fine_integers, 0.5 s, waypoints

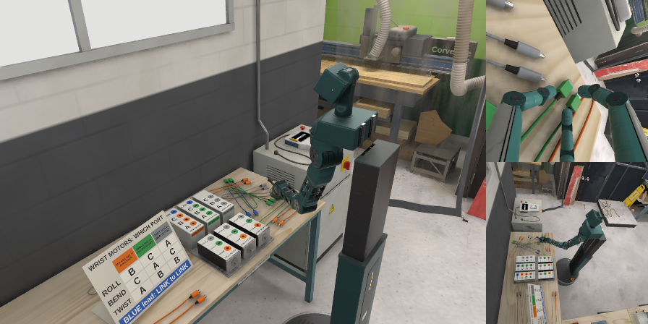R 470 -373 38, 0 -82 -57, -87 -28 41, 40, tips 0 -28 152, 25 14 153, -25 14 153. Base. Camera -479 1188 1252, 56 -68 -48, -78 -62 -2
47027,-37263,3807,19379,-11263,5843,4020,0,-2833,15229,2463,1422,15266,-2461,1421,15265,0,0,0

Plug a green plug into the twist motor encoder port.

47122,-37498,3419,19392,-11262,5846,4034,0,-2844,15228,2481,1417,15261,-2477,1415,15260,-1,0,5
